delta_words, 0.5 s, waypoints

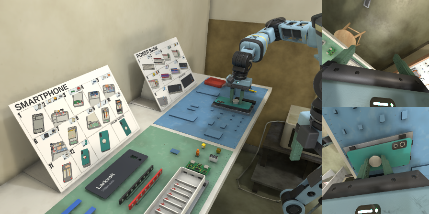R 366 556 1128, 0 100 0, -86 0 50, 32. L 317 377 416, 0 100 0, 8 0 -100, 110. Base. Camera 1418, 0 46 89, 100 0 0

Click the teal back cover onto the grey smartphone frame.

R right 1 down 2 tipaway 0 close 8 L right 0 B500500500
